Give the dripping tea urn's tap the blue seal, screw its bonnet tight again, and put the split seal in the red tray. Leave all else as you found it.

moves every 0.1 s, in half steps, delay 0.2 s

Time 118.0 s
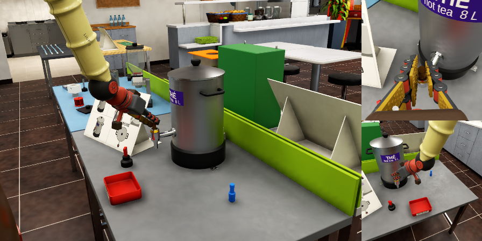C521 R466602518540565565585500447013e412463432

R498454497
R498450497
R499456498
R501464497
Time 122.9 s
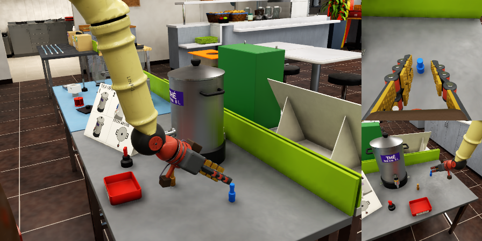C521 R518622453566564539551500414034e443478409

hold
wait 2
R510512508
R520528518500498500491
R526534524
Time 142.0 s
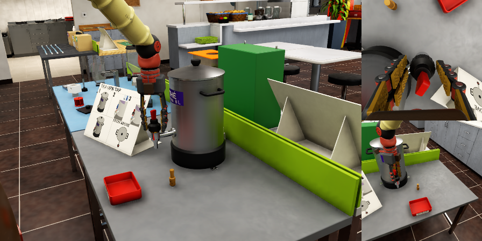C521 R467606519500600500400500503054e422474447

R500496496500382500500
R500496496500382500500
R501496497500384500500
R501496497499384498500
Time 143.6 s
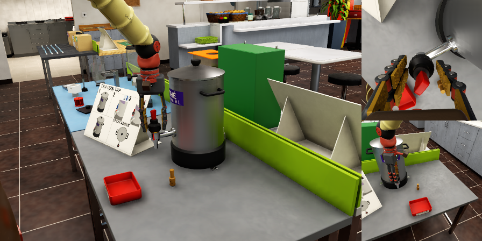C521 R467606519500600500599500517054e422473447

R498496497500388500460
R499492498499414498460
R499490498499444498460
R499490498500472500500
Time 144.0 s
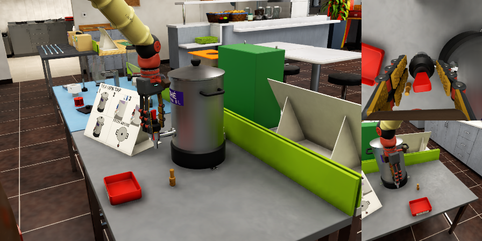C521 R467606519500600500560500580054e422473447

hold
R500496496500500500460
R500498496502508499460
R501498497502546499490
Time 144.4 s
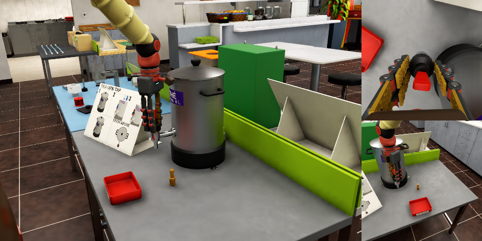C521 R467605519500600500550501587043e421473447

R501496497501590502490
R501496497501612502490
R501496497503616501500
R501496497503618501500
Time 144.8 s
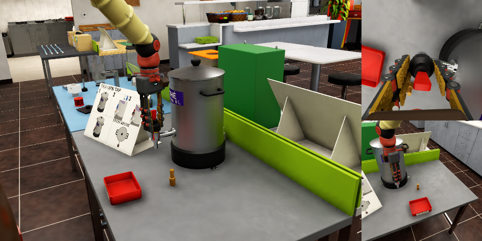C521 R467605519500600500586500550042e421473447

R501496497503618501500
R501496497501618502500
R501496497503616501500
R501496497503616501500
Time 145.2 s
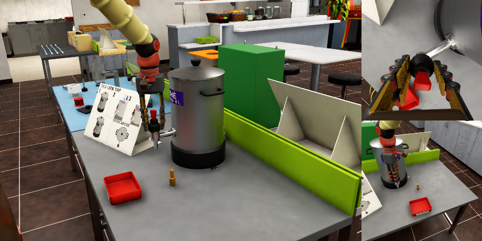C521 R467605519500600499595499470042e421473447

R501496497504618502500
R501496497504618502500
R501496497504618502500
R501496497503616501500
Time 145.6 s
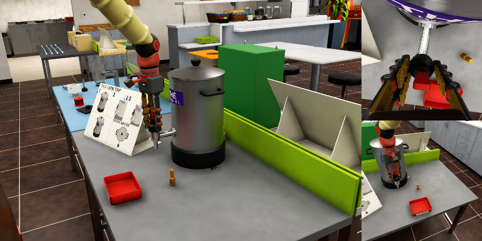C521 R467605519500600499541499409042e421473447

R501496497503616501500
R501496497504618500500
R501496497504618500500
R501494497503618498500
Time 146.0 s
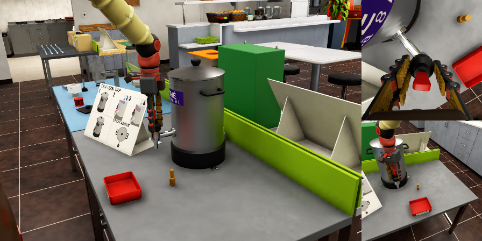C521 R467605519499600499460499408042e422473447

R501494497502618499500
R501494497502616499500
R501494497502612499515
R501496497502586499512
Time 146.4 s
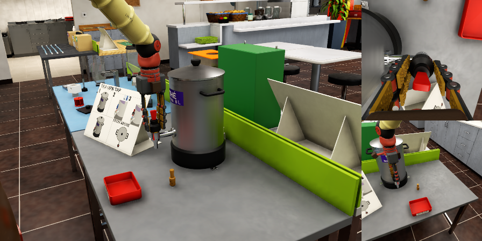C521 R466605519499600499405499468042e422473447

R501496497502556499500
R501496497502528499500
hold
hold
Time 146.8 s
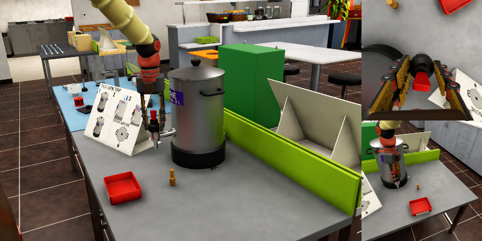C521 R467605519500600500401500513044e422473447

hold
hold
hold
R499496498500454500500
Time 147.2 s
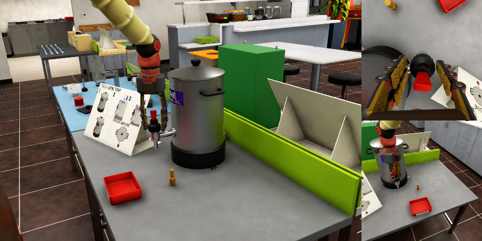C521 R467605519500600500401500514054e422473447

R499496498499408498500
R499496498499384498500
R498496497499382498500
R500496496500382500500
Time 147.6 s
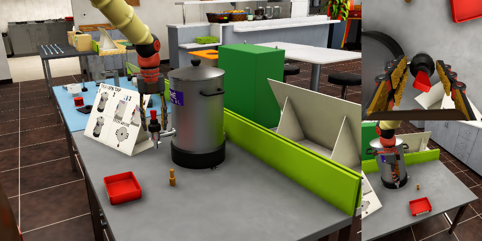C521 R467605519500600500407500463054e421473447

R500496496500384500500
R501496497499384498500
R501496497499384498500
R498496497499382498500
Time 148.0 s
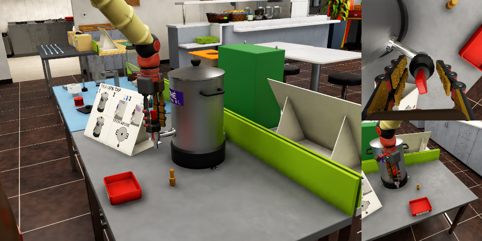C521 R467605519500600500465500406054e421473447

R500496496499382498500
R500496496499384498500
R501496497499384498500
R501496497500384500500
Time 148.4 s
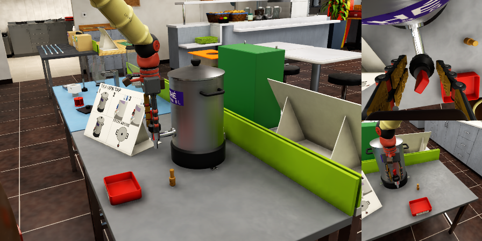C521 R467605519500600500547500412054e421473446

R499496498499382498500
R499496498499382498500
R498496497499384498500
R500496496499384498500
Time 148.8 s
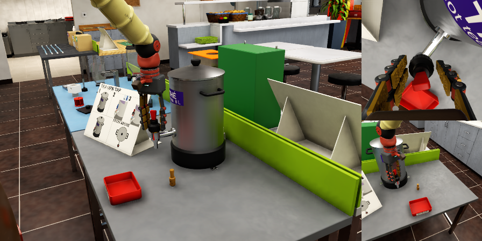C521 R467605519500600500597500476054e421473447

R500496496499384498500
R501496497499382498500
R499496498499388498460
R499496498499414498460
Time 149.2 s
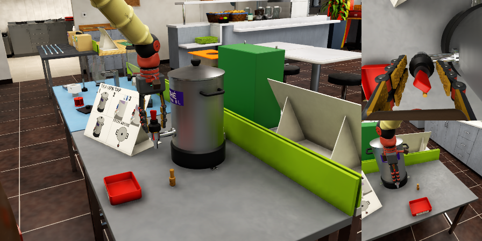C521 R467605519500600500583500555054e421473446

R498496497500444500460
R498496497500472500500
R500496496500490500460
R499496498500498500460
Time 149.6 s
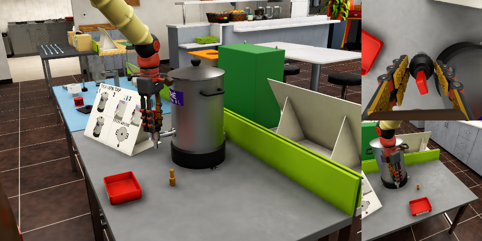C521 R466605519500600500550500586042e421473447

R499496498500508500490
R499496498501548502490
R501496497501590502490
R501496497501612502500
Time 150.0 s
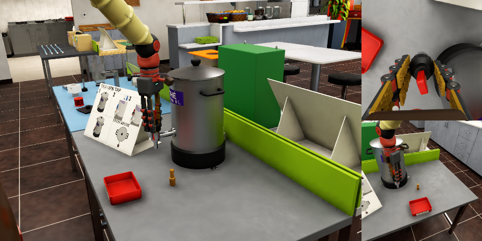C521 R466605519500600500560500580042e421473447

R499496498501616502500
R499496498503618501500
R498496497503618501500
R500496496503616501500
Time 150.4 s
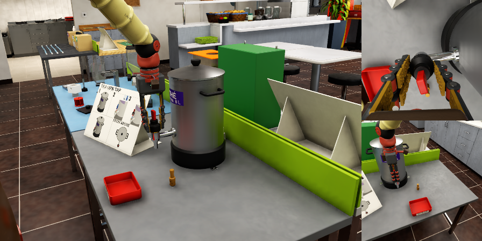C521 R466605519500600499599500511042e421473447

R500496496503616501500
R500494496503618501500
R498494497503618501500
R498494497504618502500
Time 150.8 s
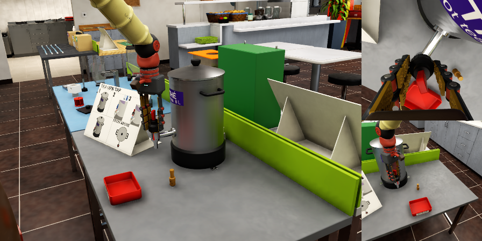C521 R466605519501600499575499434042e421473447

R498494497504616502500
R498494497504616502500
R498494497504618502500
R498494497504618502500
